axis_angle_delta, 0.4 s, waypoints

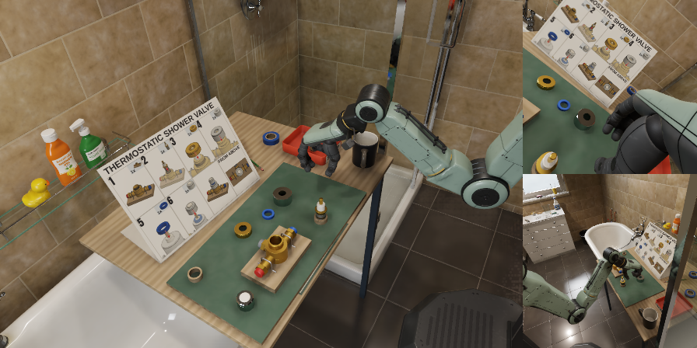R 607 51 965, 1 -1 -100, 99 -17 1, 38, tips 19 27 148, 30 85 150, 8 85 150, -14 49 79. Camera 342 872 1691, 36 -67 -65, -91 -41 -9

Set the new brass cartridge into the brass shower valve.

position: -2.6 6.4 -2.2; rotation: 0.05 0.06 1.00 7.8; gripper: 3.9; thumb: 0.0 0.0 0.0; index: 0.0 0.0 0.0; middle: 0.0 0.0 0.0; ring: 0.0 0.0 0.0
